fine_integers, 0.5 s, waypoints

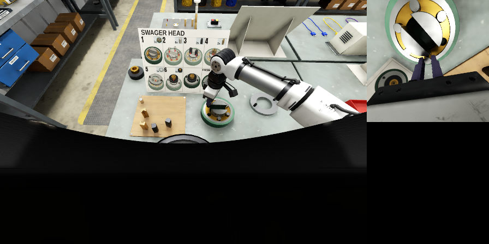R 601 -132 62, 0 0 -100, -85 53 0, 18. Base. Head 0 63. Camera 233 0 559, 45 0 -89, 0 -100 0
60136,-13187,6151,-15241,27455,47,1772,0,0,0,-9,10995

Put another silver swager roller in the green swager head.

60082,-13033,4942,-15244,27456,44,1191,-16,-2,0,-5,10987
